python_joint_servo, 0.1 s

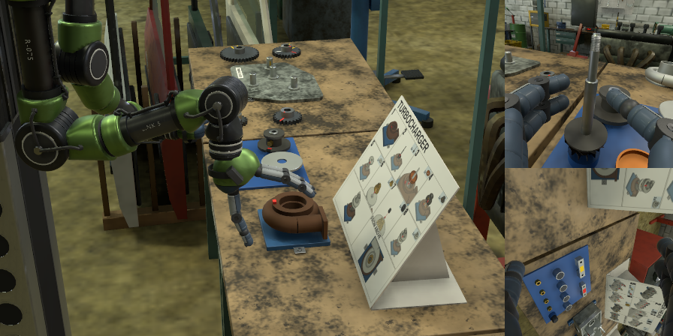R joints 7 -8 120 -10 -110 -14, 483 -293 221, 65 -9 -76, 76 15 63, 126, tips 0 -75 146, 12 74 147, -12 74 147. L joints 68 -20 68 96 -84 -42, 363 385 96, 89 45 0, 45 -89 0, 36, tips 0 26 145, 12 -27 147, -12 -27 147. Torso joints 839. Base. Camera 491 -1603 1028, -3 88 -48, 100 3 -2
right.servo_j([0.130, -0.148, 2.096, -0.179, -1.914, -0.252])
right.gripper.move(0.126)
right.move_thumb(0.000, -0.075, 0.146)
right.move_index(0.012, 0.074, 0.147)
right.move_middle(-0.012, 0.074, 0.147)
left.servo_j([1.194, -0.345, 1.179, 1.667, -1.462, -0.741])
left.gripper.move(0.036)
left.move_thumb(0.000, 0.026, 0.145)
left.move_index(0.012, -0.027, 0.147)
left.move_middle(-0.012, -0.027, 0.147)
torso.move(0.839)
base.move(0.000, 0.000, 0.000)

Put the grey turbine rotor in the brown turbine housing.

left.gripper.move(0.027)
left.move_thumb(0.000, 0.022, 0.145)
left.move_index(0.012, -0.022, 0.147)
left.move_middle(-0.012, -0.022, 0.147)
